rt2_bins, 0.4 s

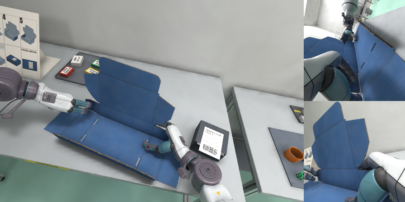R 769 -107 29, -10 83 -55, 87 34 36, 53, tips 26 24 153, 29 98 155, 6 97 154. L 728 205 38, 61 -6 -79, -16 97 -20, 34, tips 22 -30 154, 30 -85 155, 5 -85 155. Base. Camera 454 -207 599, 63 23 -74, 46 -88 13

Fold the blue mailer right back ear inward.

0 128 128 128 128 128 128 141 128 126 128 128 128 128 128 127 128 128 128 128 128 128 128 182 128 128 128 128 128 128 128 128 128 128 128 128
